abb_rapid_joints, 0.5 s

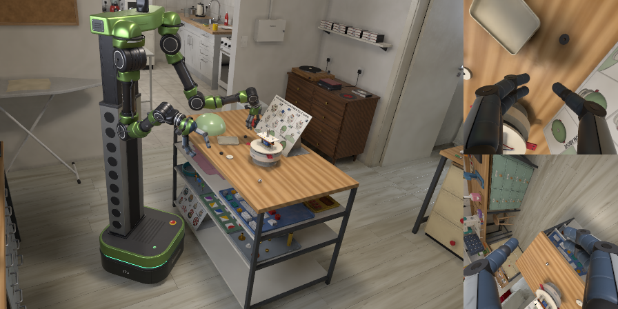R joints 27 -10 141 26 -55 154, 505 -361 325, 62 -12 -78, -78 -1 -62, 72, tips 0 -45 145, 12 44 147, -12 44 147. L joints 23 19 86 -22 -79 -140, 561 464 122, -5 -9 -99, 43 90 -10, 36, tips 0 27 145, 12 -26 146, -12 -26 147. Torso joints 717. Base. Camera 1010 -1755 1093, -22 86 -47, 95 29 9
T_ROB_R: MoveAbsJ [26.6,-10.4,140.5,26.1,-55.0,154.3], vmax, fine, tool0;
T_ROB_R: g_MoveTo 72.2;
T_ROB_R: Set_thumb [0.0,-45.0,145.1];
T_ROB_R: Set_index [11.5,44.1,146.6];
T_ROB_R: Set_middle [-11.5,44.4,146.8];
T_ROB_L: MoveAbsJ [23.5,19.5,85.9,-22.3,-79.1,-139.8], vmax, fine, tool0;
T_ROB_L: g_MoveTo 35.8;
T_ROB_L: Set_thumb [0.0,27.1,145.4];
T_ROB_L: Set_index [11.5,-25.5,146.5];
T_ROB_L: Set_middle [-11.5,-26.0,146.7];
Set_torso [717.0];
Set_base [0.0,0.0,0.0];

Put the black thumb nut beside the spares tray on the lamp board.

T_ROB_R: MoveAbsJ [26.5,-10.3,140.4,26.0,-55.0,154.4], vmax, fine, tool0;
T_ROB_R: g_MoveTo 72.7;
T_ROB_R: Set_thumb [0.0,-45.0,145.2];
T_ROB_R: Set_index [11.5,44.2,146.5];
T_ROB_R: Set_middle [-11.5,44.8,146.8];
T_ROB_L: MoveAbsJ [32.1,15.8,79.0,-21.7,-66.0,-141.0], vmax, fine, tool0;
T_ROB_L: g_MoveTo 35.4;
T_ROB_L: Set_thumb [0.0,26.4,145.6];
T_ROB_L: Set_index [11.5,-26.0,147.2];
T_ROB_L: Set_middle [-11.5,-25.9,146.7];
Set_base [-0.1,-0.1,0.0];
